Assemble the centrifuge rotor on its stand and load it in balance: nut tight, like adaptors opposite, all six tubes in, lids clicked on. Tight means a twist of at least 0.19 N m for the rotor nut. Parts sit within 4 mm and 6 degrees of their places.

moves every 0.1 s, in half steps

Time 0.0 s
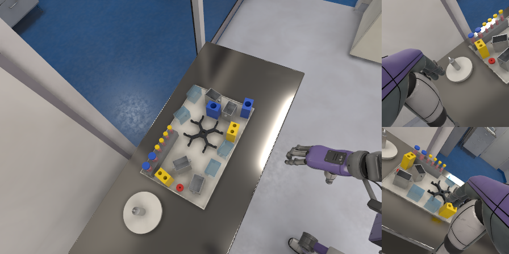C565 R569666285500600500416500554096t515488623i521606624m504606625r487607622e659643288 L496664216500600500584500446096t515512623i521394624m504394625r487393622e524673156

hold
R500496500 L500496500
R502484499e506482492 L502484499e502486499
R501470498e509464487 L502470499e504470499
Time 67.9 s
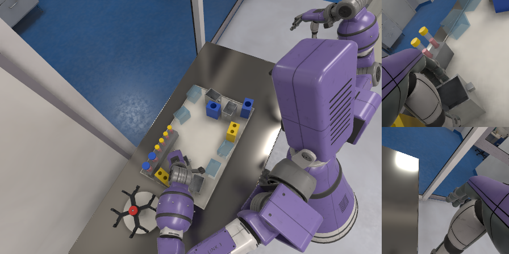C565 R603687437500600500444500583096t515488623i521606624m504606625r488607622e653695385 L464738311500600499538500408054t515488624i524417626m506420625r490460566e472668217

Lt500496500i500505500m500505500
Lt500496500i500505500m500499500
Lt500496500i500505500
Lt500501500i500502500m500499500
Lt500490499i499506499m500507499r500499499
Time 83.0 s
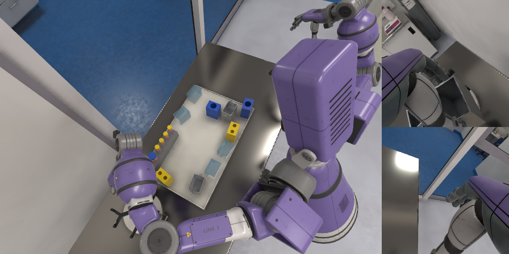C565 R603687437500600500444500583096t515488623i521606624m504606625r488607622e653695385 L415702285501600500561499580064t515494625i524414626m507414625r490458556e465652239

L428500413499472502500t500471496m499516497r500499499e504506484
L447500434499480502500
L470498461501490502500
L489498484
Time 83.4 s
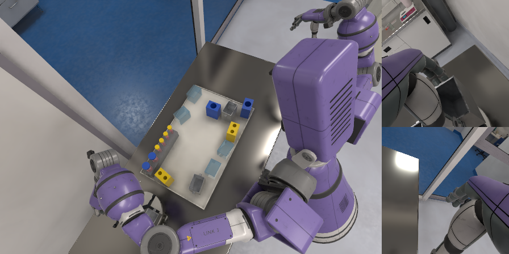C565 R603687437500600500444500583096t515488623i521606624m504606625r488607622e653695385 L403702271501600501547499588064t514494625i524415626m506414625r490457555e465654236

L497498497
L501498502498500501500
hold
hold
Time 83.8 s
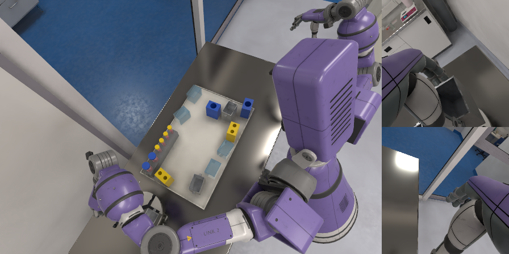C565 R603687437500600500444500583096t515488623i521606624m504606625r488607622e653695385 L403702270500600500547500588064t514494625i524415626m506414625r490457555e465654236

L499500498504500499500
L496504495510500497500
L495506489513498494500
L495506491513498494500
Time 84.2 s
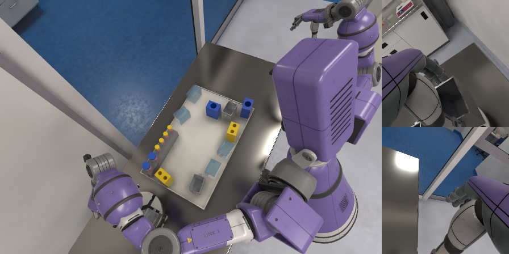C565 R603687437500600500444500583096t515488623i521606624m504606625r488607622e653695385 L402703269503600506546494588064t514494625i524415626m506414625r490457555e466655235

L498508494510498497500
L499510498t502471496
L499508496
L496506495
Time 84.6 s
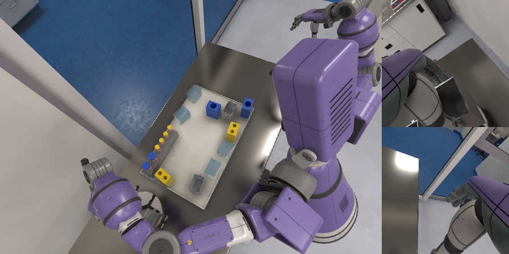C565 R603687437500600500444500583096t515488623i521606624m504606625r488607622e653695385 L402705268504599510546489588064t514494624i524415626m506414625r490457555e466656233

L496506493
L499508496
L500510500
L504508505496500501500
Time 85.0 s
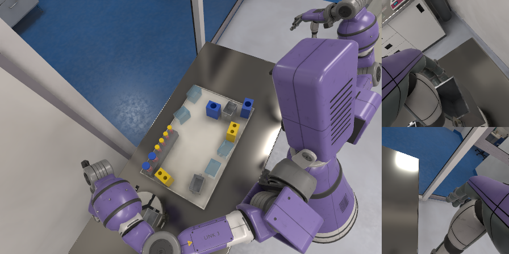C565 R603687437500600500444500583096t515488623i521606624m504606625r488607622e653695385 L401707268504599510546489588064t515494624i524415626m506414625r490457555e466657233

L505506509493500504500
L505506509491500505500
L504502505
hold
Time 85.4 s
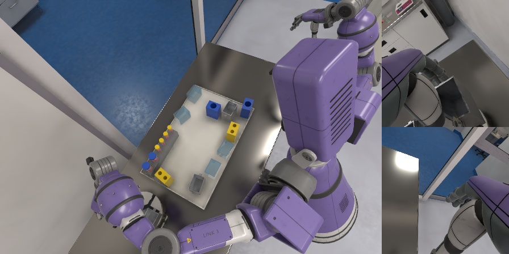C565 R603688437500600500444500583096t515488623i521606624m504606625r488607622e653695385 L402708269502600505546495589064t515494624i524415626m506414625r490457555e465657235

hold
L502504499498500501500
L506524505495502504500
L509546508491502505500
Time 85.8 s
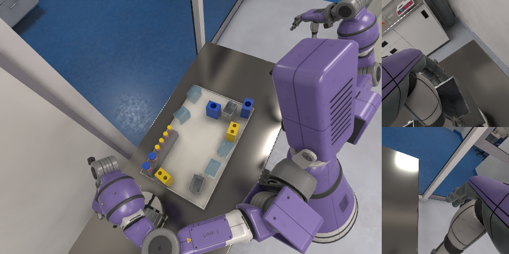C565 R603687437500600500444500583096t515488623i521606624m504606625r488607622e653695385 L403710269501600503546497589064t515494624i524415626m506414625r490457555e465657235

L506556507493502504500e496510507
L505554503
L502538499
L501526498
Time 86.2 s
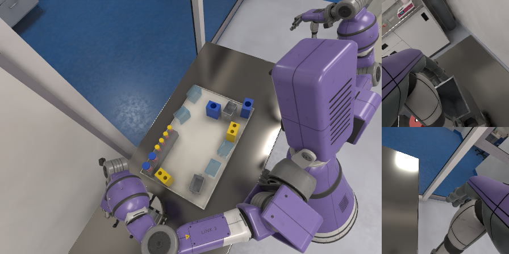C565 R603687437500600500444500583096t515488623i521606624m504606625r488607622e653695385 L404721270499600500547501588064t515494624i524415626m506415625r490457555e465660236

hold
L500502500
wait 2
Lt501485500i500507500m500508499
L500498500t499500500i500501500m500501500
Lt500501500i500499500m500499500
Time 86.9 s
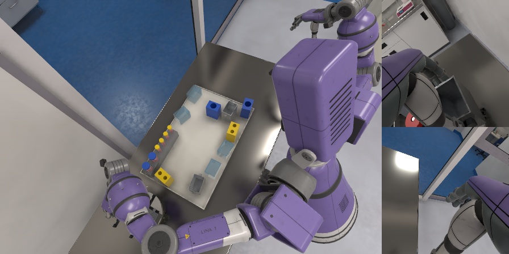C565 R603687437500600500444500583096t515488623i521606624m504606625r488607622e653695385 L404723270499600500547501588066t515495625i524414626m506414625r490457555e465661236

L500492500t500501500i500498500m500498500
L507472502498506501500t500501500i500497500m500498500
L521454506498514501500t500502500i500497500m500497500
L545458512500536500500t500507500i500492500m500492500r500502504
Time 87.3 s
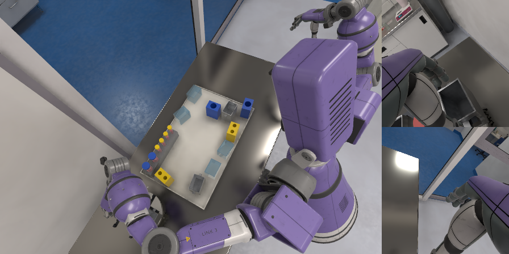C565 R603687437500600500444500583096t515488623i521606624m504606625r488607622e653695385 L405717270498600499551501586071t515497624i524411626m506412625r490457555e465659233

L565476514500556500500t500507500i500492500m500491500r500503506
L574490516500570500500r500502508
L572498518501574498500t500501500
L568504519501576498500r500500504
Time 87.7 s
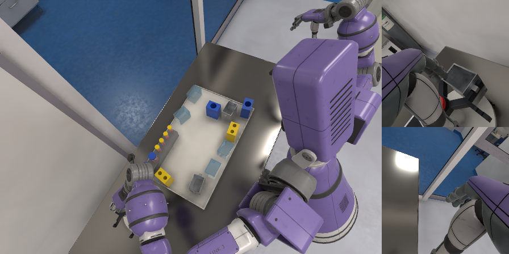C565 R603687437500600500444500583096t515488623i521606624m504606625r488607622e653695385 L420714274498600500585501552086t515504624i524403626m506403625r490460563e473662217

L564504519499578498500
L563506517499578498500
L561506515501576498500r500500501
L558510514501576498500
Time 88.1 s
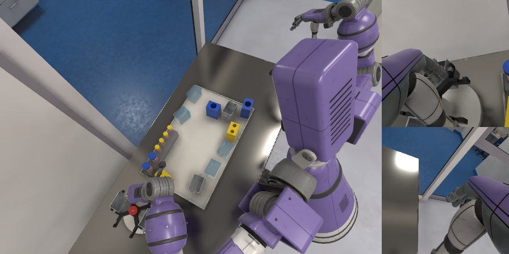C565 R603687437500600500444500583096t515488623i521606624m504606625r488607622e653695385 L434715277499600500600501498086t515504624i524403626m506403625r490460565e483668204

L558512514499578498500e553534455
L556510515499578498500e547536463
L555508515501578498500
L556508515501578498500
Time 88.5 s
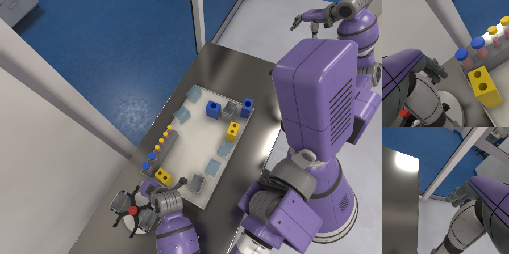C565 R603687437500600500444500583096t515488623i521606624m504606625r488607622e653695385 L446717281499600500582500443086t515504624i524403626m506403625r490460566e492675196

L558510512499576498500
L558508514500576500500
L559510516501576498500e509510495
L561510517501578498500
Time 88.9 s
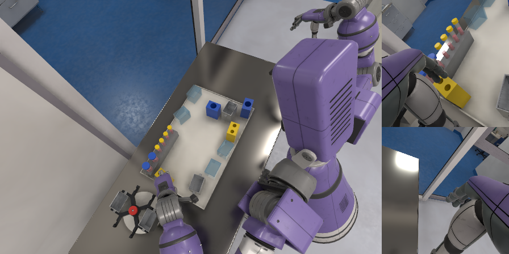C565 R603687437500600500444500583096t515488623i521606624m504606625r488607622e653695385 L459719283499600500538500408086t515504624i524403626m506403625r490460566e497677193

L564510519499578498500
L570516517499576498500
L574520518499574498500
L565528514499558498500
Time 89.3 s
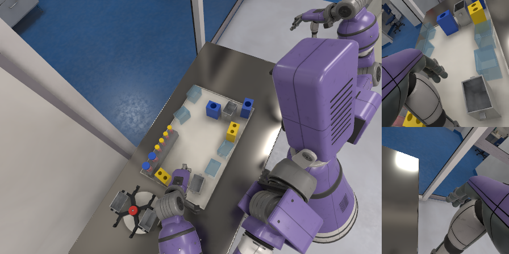C565 R603688437500600500444500583096t515488623i521606624m504606625r488607622e653695385 L474722287499600500483500401086t515504624i524403626m506403625r490460566e493675195

L551536510499542496500
L526524505499522498500
L509510502
hold
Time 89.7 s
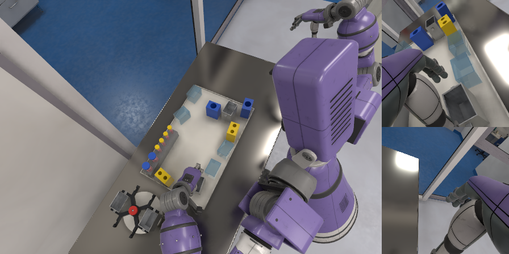C565 R603687437500600500444500583096t515488623i521606624m504606625r488607622e653695385 L481727289499600500463500407086t515504624i524403626m506403625r490460566e491673197

hold
L499520502
L500540506
L501546504
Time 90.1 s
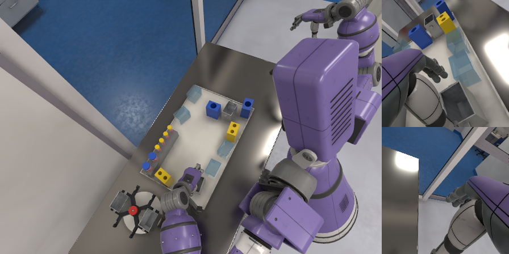C565 R603687437500600500444500583096t515488623i521606624m504606625r488607622e653695385 L481731289500600500464499407086t515504624i524403626m506403625r490460566e489673198

L501540502
L502524499
L500508500
hold
